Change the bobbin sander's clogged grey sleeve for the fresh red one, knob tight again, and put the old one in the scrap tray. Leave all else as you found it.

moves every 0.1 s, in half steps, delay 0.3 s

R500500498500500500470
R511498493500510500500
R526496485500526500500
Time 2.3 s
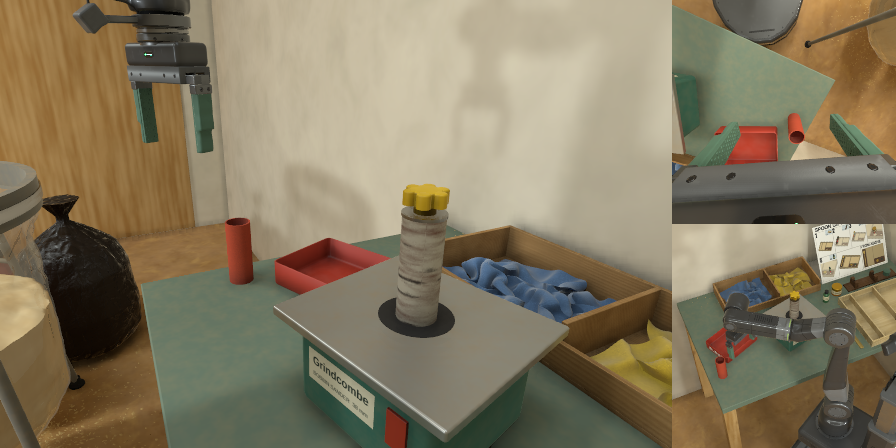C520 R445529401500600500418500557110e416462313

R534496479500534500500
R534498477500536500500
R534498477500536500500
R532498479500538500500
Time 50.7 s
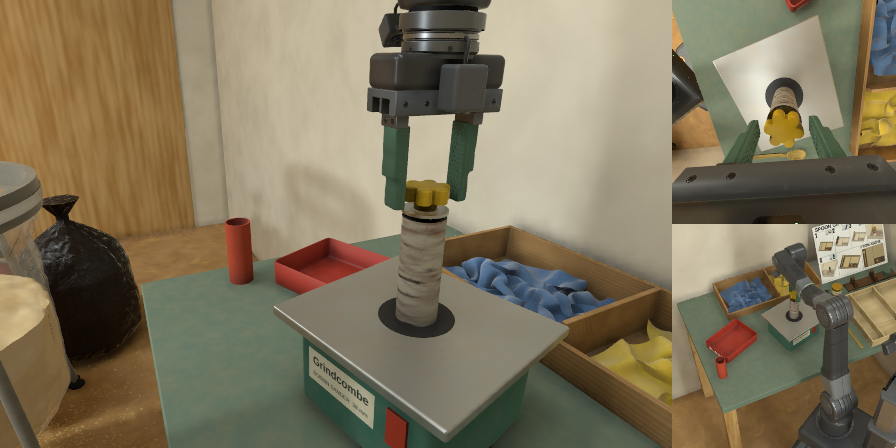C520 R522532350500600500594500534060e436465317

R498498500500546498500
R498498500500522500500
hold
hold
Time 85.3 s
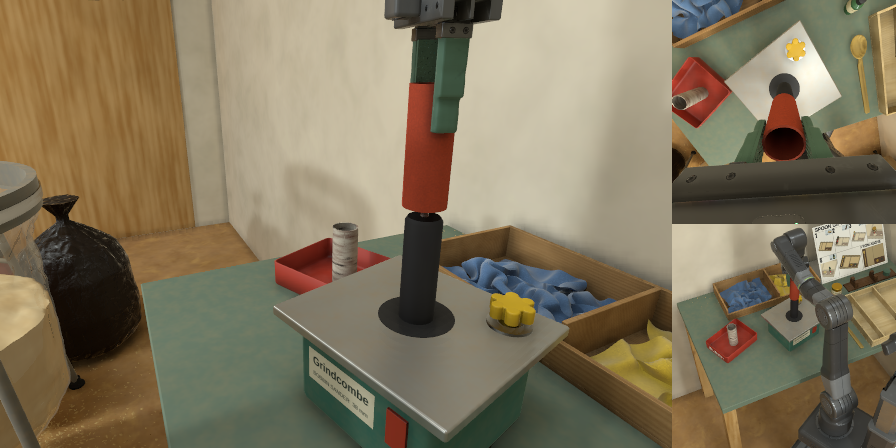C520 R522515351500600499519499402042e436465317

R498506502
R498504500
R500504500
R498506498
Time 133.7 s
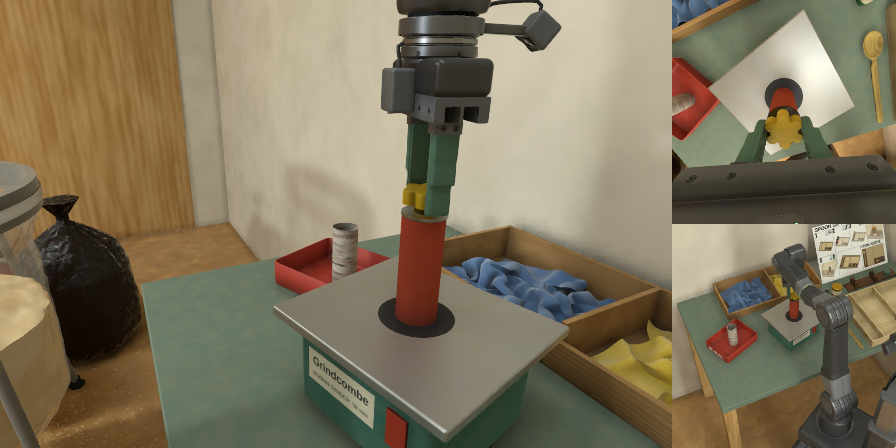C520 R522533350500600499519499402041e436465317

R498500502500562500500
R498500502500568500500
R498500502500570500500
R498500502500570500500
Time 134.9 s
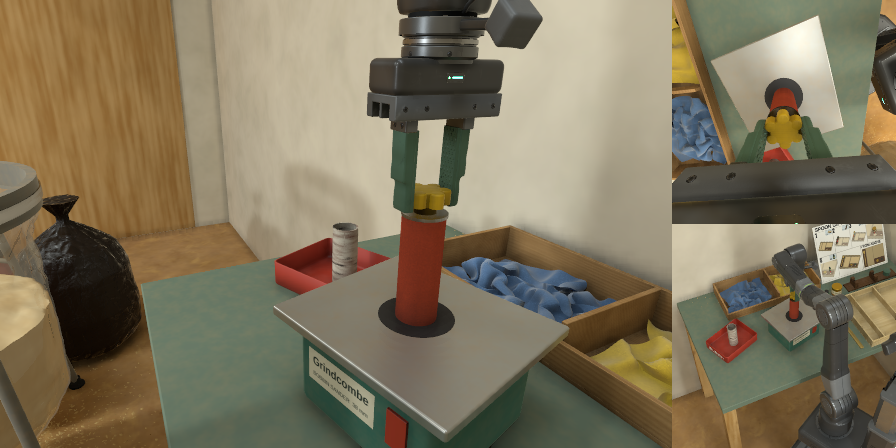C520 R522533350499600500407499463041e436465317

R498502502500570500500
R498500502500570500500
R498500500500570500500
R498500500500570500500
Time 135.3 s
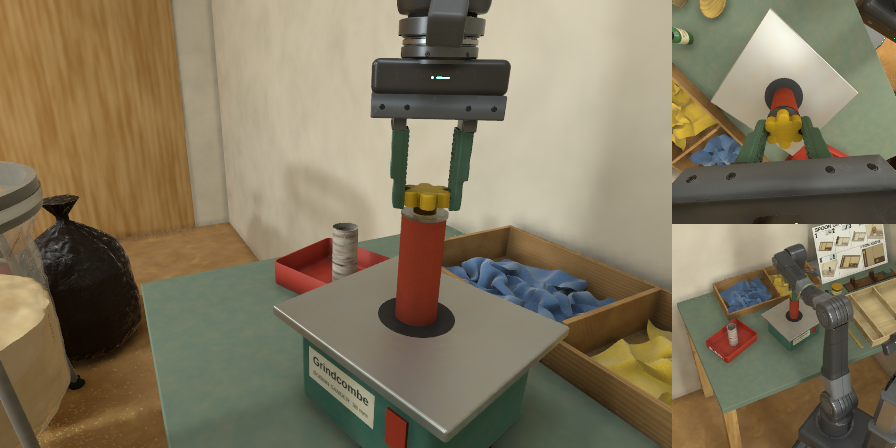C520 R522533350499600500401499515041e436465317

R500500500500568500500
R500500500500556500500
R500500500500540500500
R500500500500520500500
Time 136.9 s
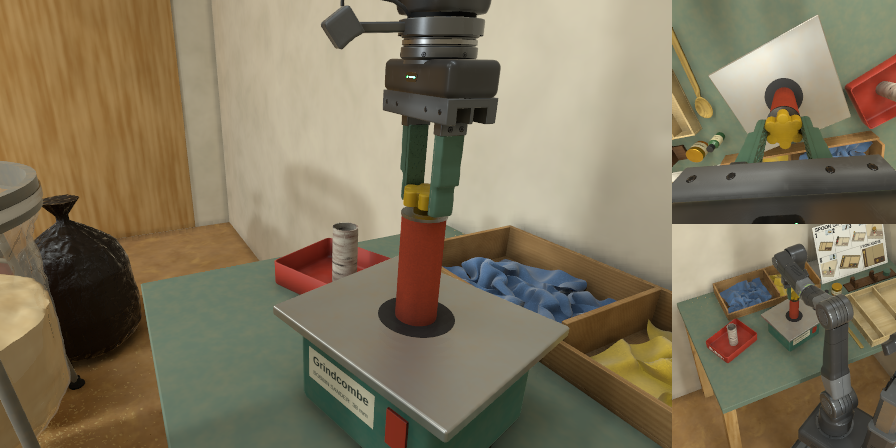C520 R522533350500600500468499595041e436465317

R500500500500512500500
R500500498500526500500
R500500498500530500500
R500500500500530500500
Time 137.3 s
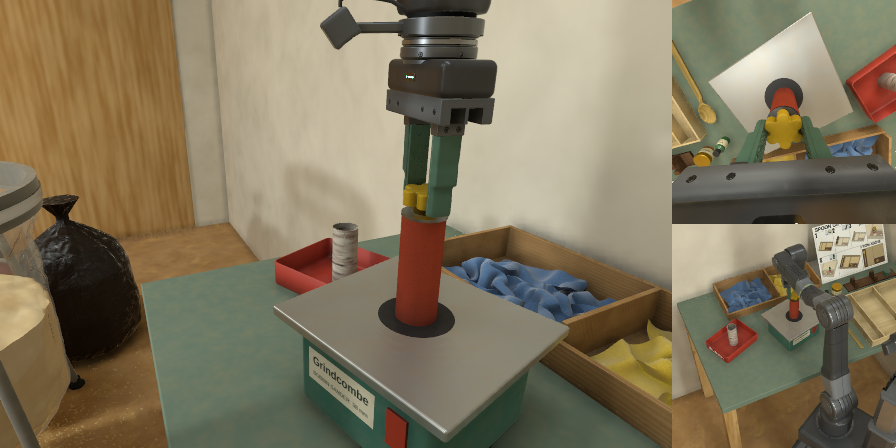C520 R522533350500600500474499597041e436465317

R500500500500530500500
R500500500500528500500
R500500500500518500500
hold
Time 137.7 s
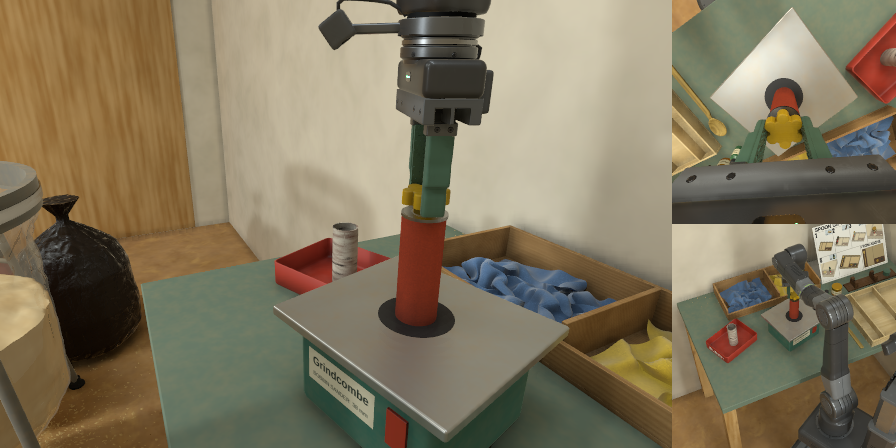C520 R522533350500600500497499600041e436465317

hold
R500500500500512500500
R500500500500526500500
R500500500500530500500
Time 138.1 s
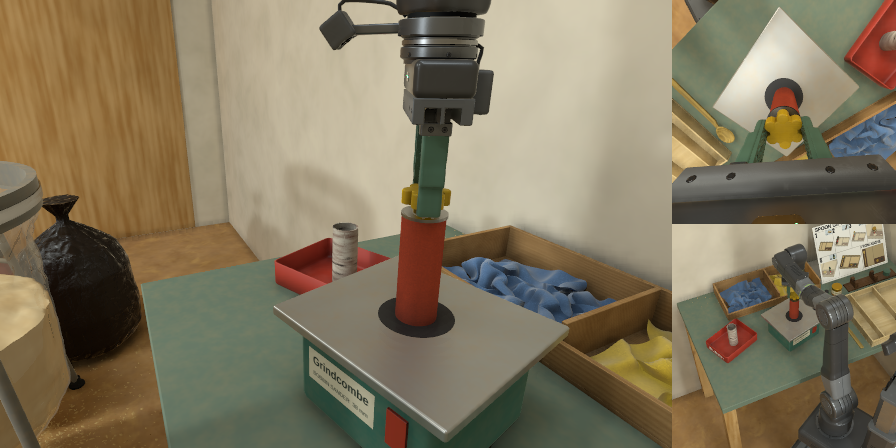C520 R522533350500600500508500600041e436465317

R500502500500530500500
R500500500500530500500
R500500498500528500500
R500500498500518500500
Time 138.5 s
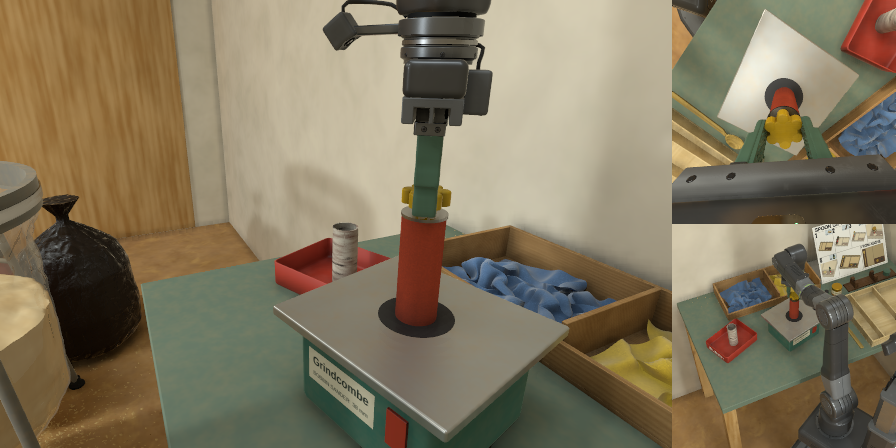C520 R522533350500600500525500597041e436465317

hold
hold
R500500498500514500500
R498500498500526500500
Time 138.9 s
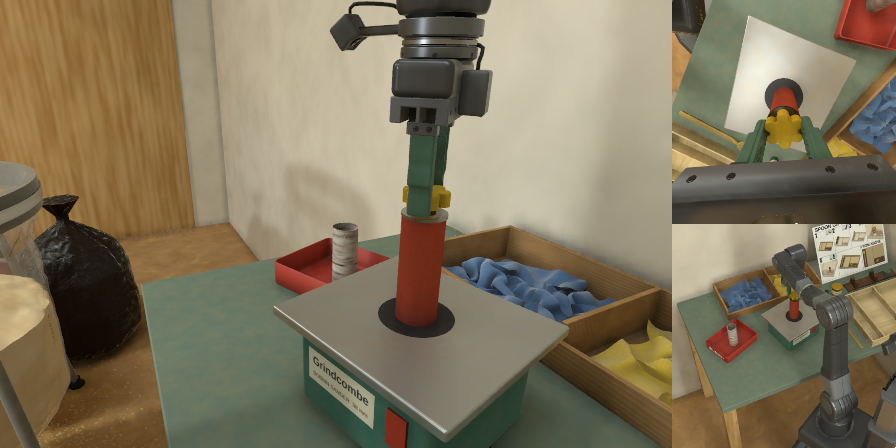C520 R522533350500600501541500591041e436465317

R498500498500530500500
R498500498500530500500
R498500498500532500500
R498500498500530500500
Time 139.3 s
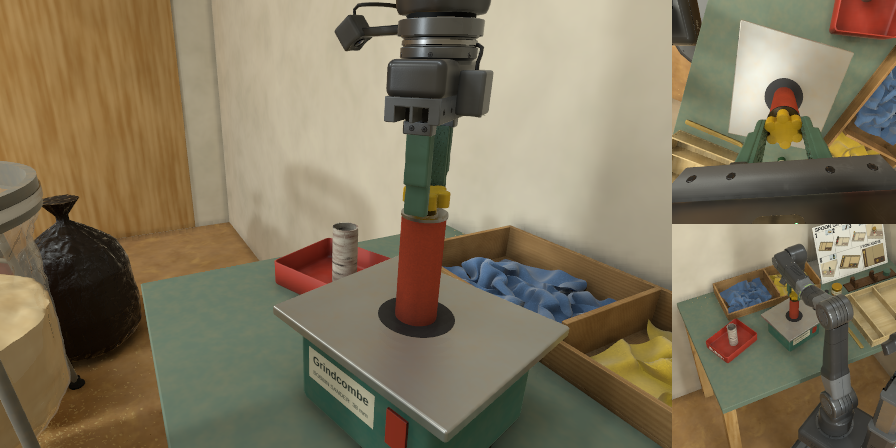C520 R522533350500600501552499586041e436465317

R498498498500518500500
hold
hold
R498498498500516500500
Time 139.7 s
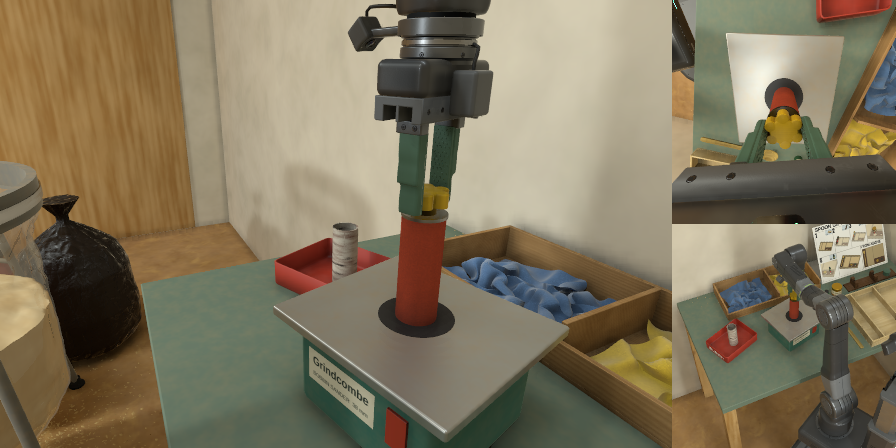C520 R522533350500600500568500573041e436465317

R498498500500528500500
R500498498500532500500
R500498498500532500500
R498500500500536500500
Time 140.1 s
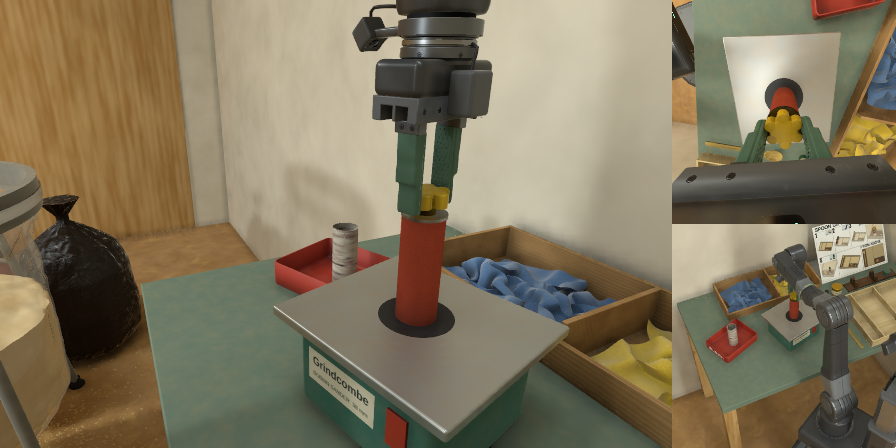C520 R522533350500600500574500567041e436465317

R498500502500534500500
R498500502500524500500
hold
hold
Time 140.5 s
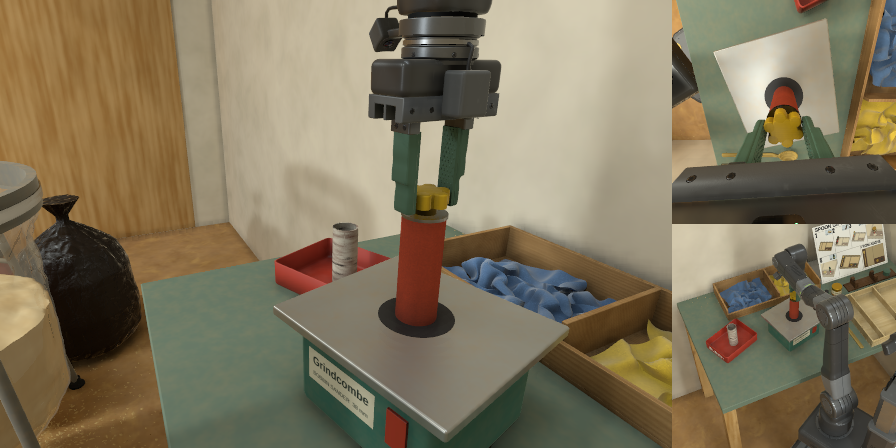C520 R522533350500600500586500550043e436465317

R498500500500506500537
R498498500
hold
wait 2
R498498500
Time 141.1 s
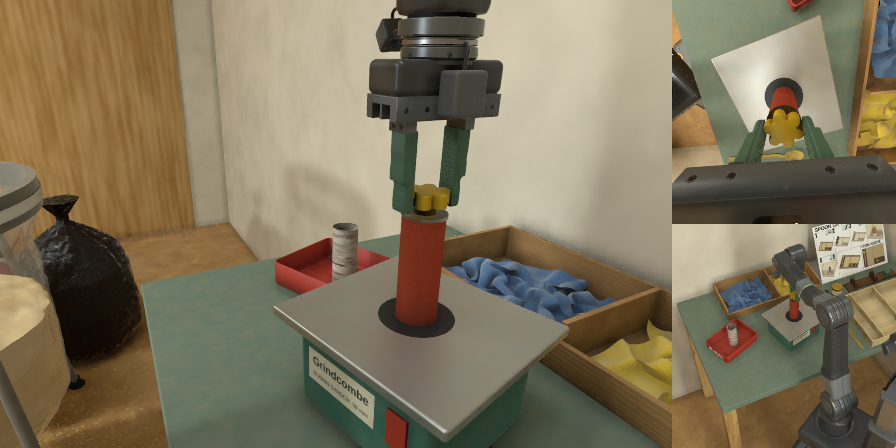C520 R522533350500600500589500545043e436465317

hold
R498498500500500500500
hold
hold
R498488500500500500530
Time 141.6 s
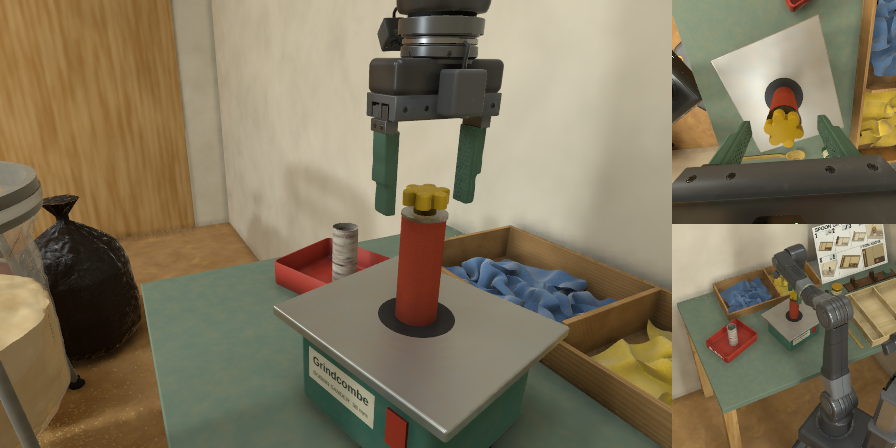C520 R522533350500600500590500543080e436465317

R498474500
R498460500
R498450502
R487442505
R471442509
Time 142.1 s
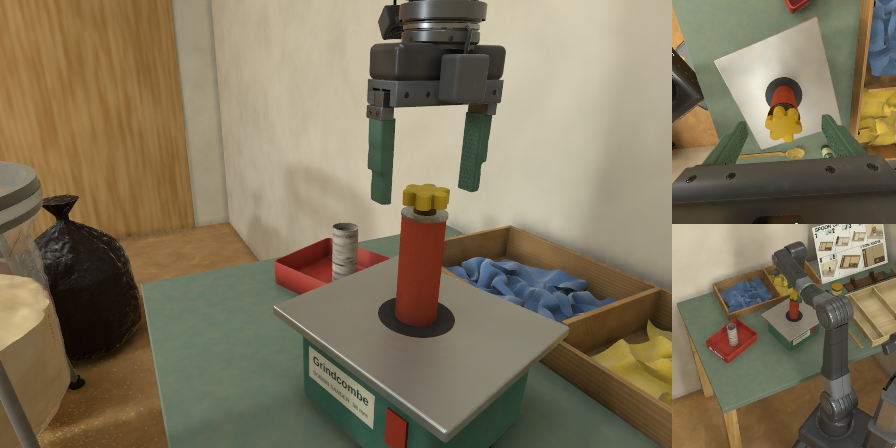C520 R522529350500600500590500543101e436465317

R450458515
R435478522
R431492525
R433500525
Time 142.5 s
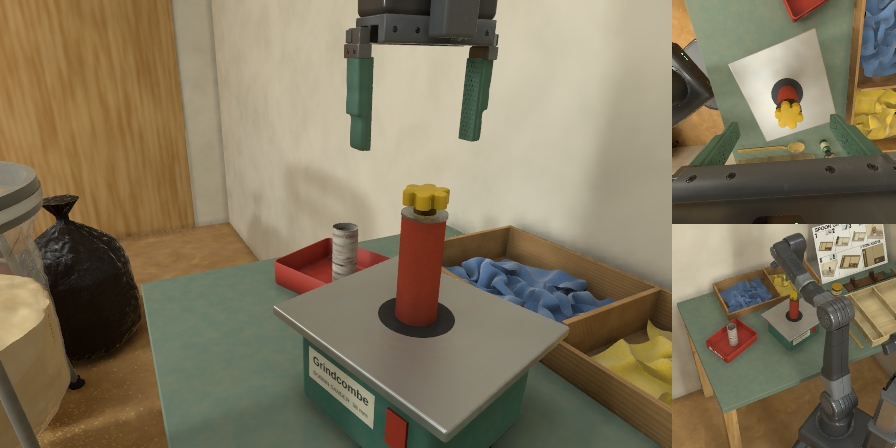C520 R518517352500600500590500543110e434464316

R437500526
R443498524
R449498523
R456500522
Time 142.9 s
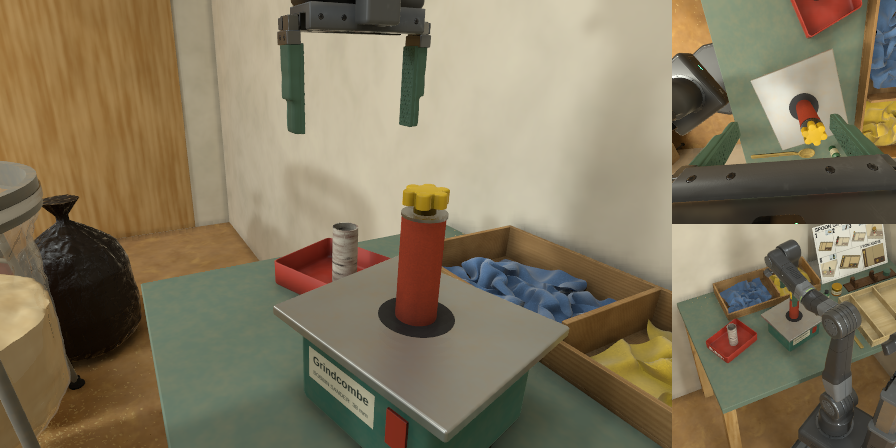C520 R503516358500600500590500543110e424463312

R462498518
R469498513
R475498512
R481498510
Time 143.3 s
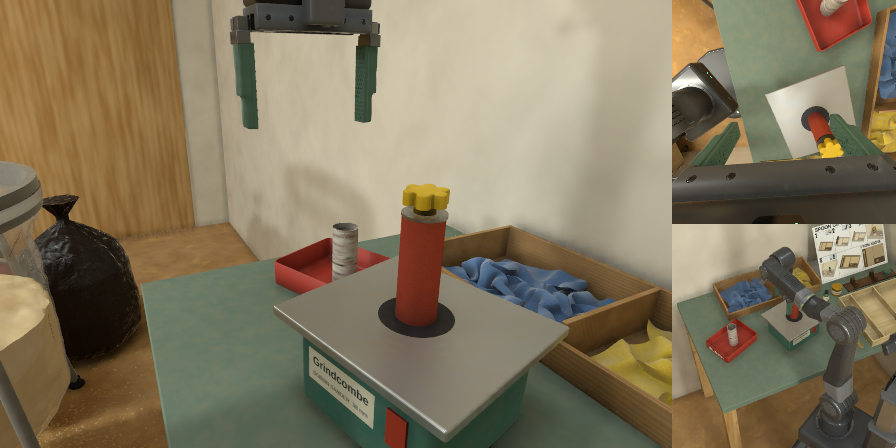C520 R492516363500600500590500543110e419462308

R489500505
hold
hold
hold
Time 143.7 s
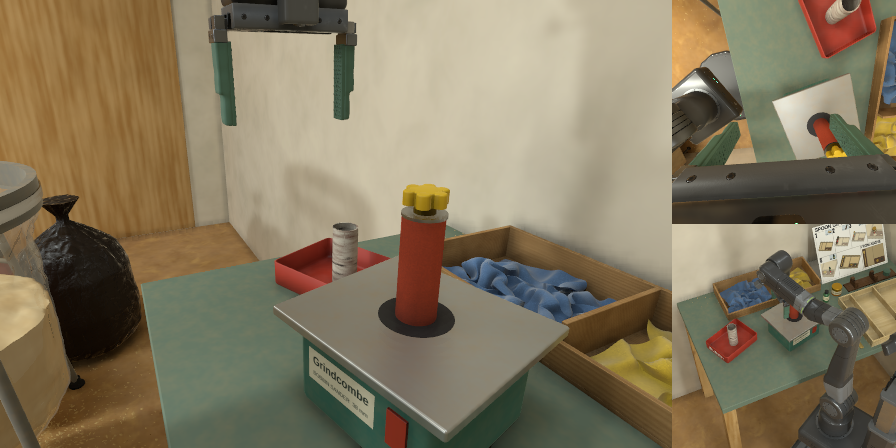C520 R488515365500600500590500543110e417462306

hold
hold
R502500500
hold
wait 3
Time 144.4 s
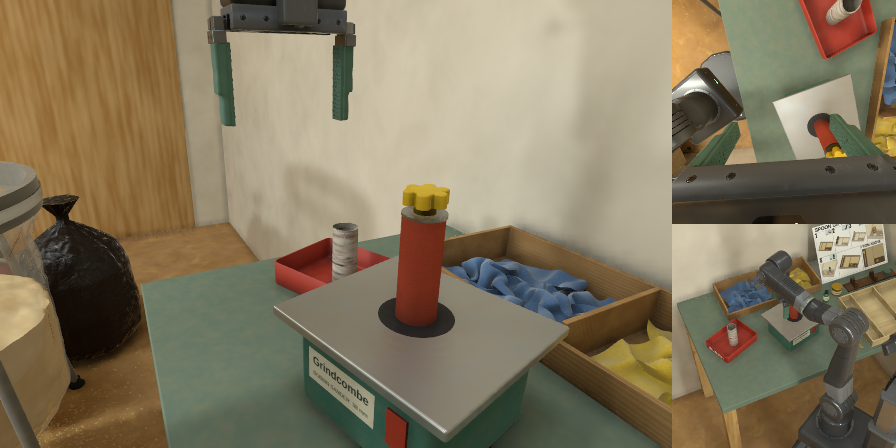C520 R488516365500600500590500543110e417462306

hold
hold
hold
hold
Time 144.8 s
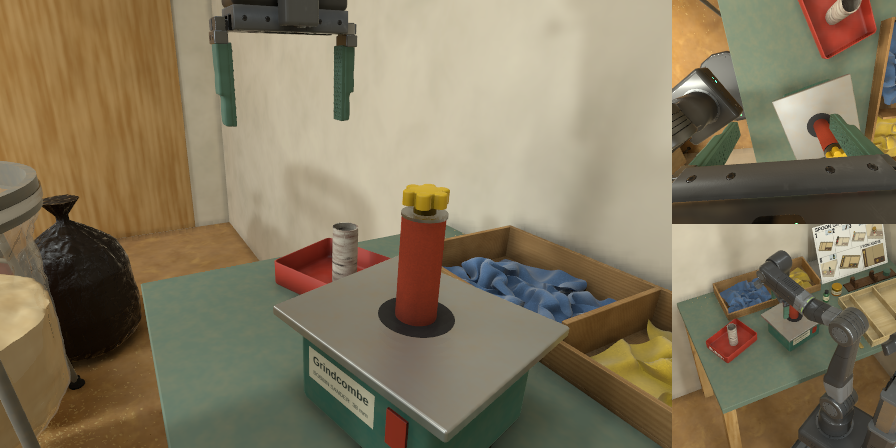C520 R488516365500600500590500543110e417462307

hold
hold
hold
hold
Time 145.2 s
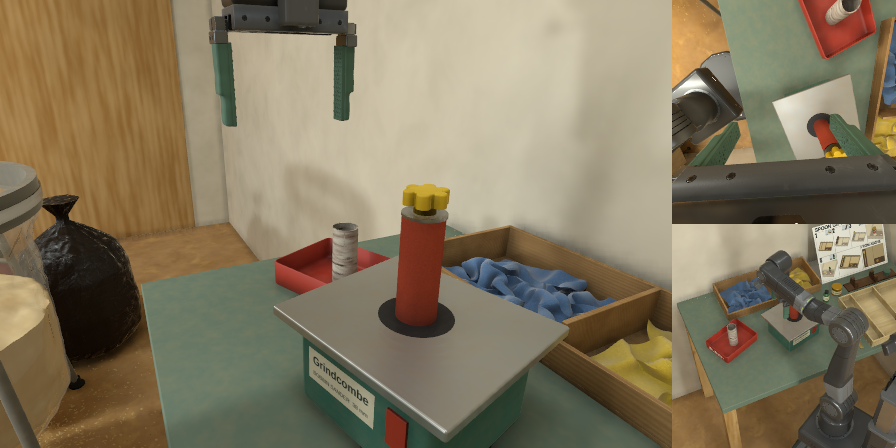C520 R488516365500600500590500543110e417462307

done
